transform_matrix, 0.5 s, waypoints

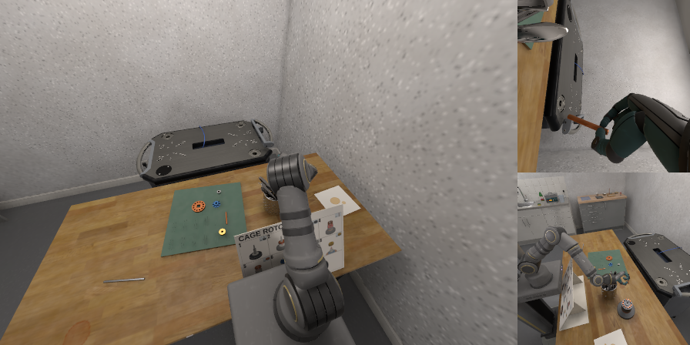R 622 -195 235, 66 -37 -65, 71 60 38, 0, tips 15 31 91, 16 46 91, 5 37 53. Base. Camera 17 134 817, 67 -21 -71, -30 -95 0
matrix: -0.246 0.707 0.663 0.622 0.709 0.598 -0.374 -0.195 -0.661 0.378 -0.648 0.235; gripper: 0.000; thumb: 0.015 0.031 0.091; index: 0.016 0.046 0.091; middle: 0.005 0.037 0.053
base: 0.000 0.000 0.000

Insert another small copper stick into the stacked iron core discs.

matrix: -0.503 0.277 0.819 0.626 0.171 0.960 -0.220 -0.273 -0.847 0.030 -0.530 0.198; thumb: 0.016 0.036 0.088; index: 0.017 0.040 0.088
